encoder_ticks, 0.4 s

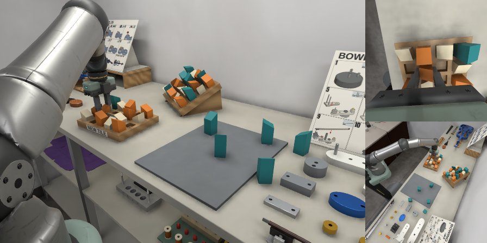R joints 30 64 32 55 -31 69 -33, 704 -187 58, -1 0 -100, 52 -86 0, 31. Torso joints 544. Base. Camera -256 -128 406, 85 -34 -41, -38 -92 -4
2385,2776,2416,2670,1694,2833,1676,31,544,0,0,2048

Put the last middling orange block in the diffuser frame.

2386,2774,2416,2674,1694,2831,1677,50,544,0,0,2048
